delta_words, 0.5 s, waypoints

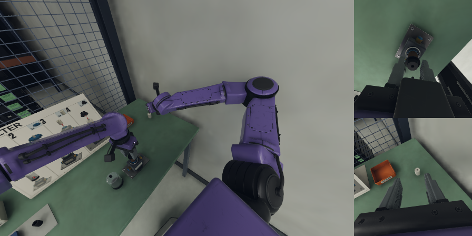R -139 412 526, -44 59 68, 84 0 54, 48. L -215 500 278, 0 100 0, 96 0 -29, 35. Base. Camera 612, 0 69 72, 100 0 0

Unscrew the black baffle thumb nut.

R right 0 L right 0 cw 74 B500500500
